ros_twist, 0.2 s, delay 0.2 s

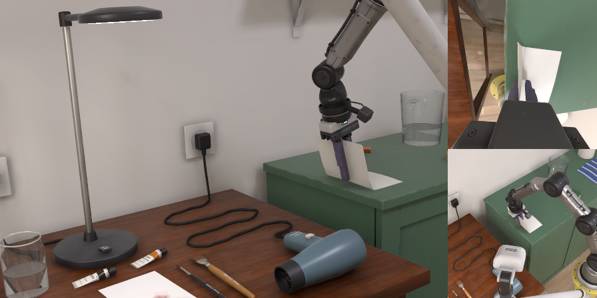R 464 15 26, 0 -24 -97, 0 -97 24, 12. Camera -466 920 399, 83 -51 -23, -54 -84 -5

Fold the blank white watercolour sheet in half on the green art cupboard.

twist: {linear: {x: -0.005, y: 0.016, z: 0.060}, angular: {x: 0.00, y: 0.00, z: 0.00}}
gripper: {position: 0.012}
